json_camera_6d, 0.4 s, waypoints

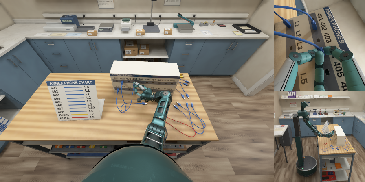R -9 -44 794, -69 -60 40, 56 -80 -24, 9, tips 0 -9 152, 16 9 154, 9 -5 134. Base. Head 0 50. Camera 728, 0 -64 -77
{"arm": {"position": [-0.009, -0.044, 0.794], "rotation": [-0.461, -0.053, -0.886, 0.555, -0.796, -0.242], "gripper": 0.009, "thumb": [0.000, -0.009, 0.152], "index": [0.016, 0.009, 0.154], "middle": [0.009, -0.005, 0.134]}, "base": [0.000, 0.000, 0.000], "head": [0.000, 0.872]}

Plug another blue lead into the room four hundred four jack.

{"arm": {"position": [-0.008, -0.047, 0.796], "rotation": [-0.462, -0.055, -0.885, 0.556, -0.796, -0.241], "gripper": 0.000, "thumb": [0.000, -0.008, 0.153], "index": [0.003, 0.002, 0.148], "middle": [0.010, -0.005, 0.134]}, "base": [0.000, 0.000, -0.001], "head": [0.001, 0.872]}
